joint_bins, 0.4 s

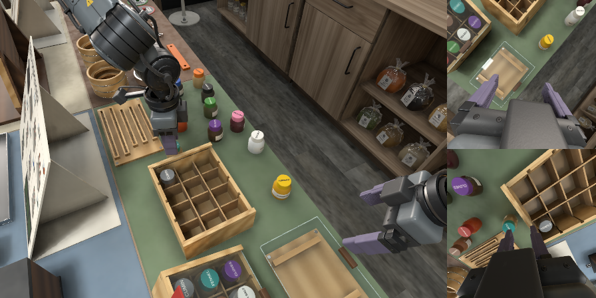R joints 53 40 -100 99 -58 -33 30, 329 -185 909, 0 1 -100, 92 39 1, 37. L joints 30 39 -42 78 -80 -16 1, 430 228 969, -11 -41 -91, -97 25 0, 94. Torso joints 655. Base. Camera 711 61 1415, -61 -19 -77, -31 95 1

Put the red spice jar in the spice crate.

132 142 106 150 144 119 79 99 128 128 128 128 128 128 128 255 128 128 128 128
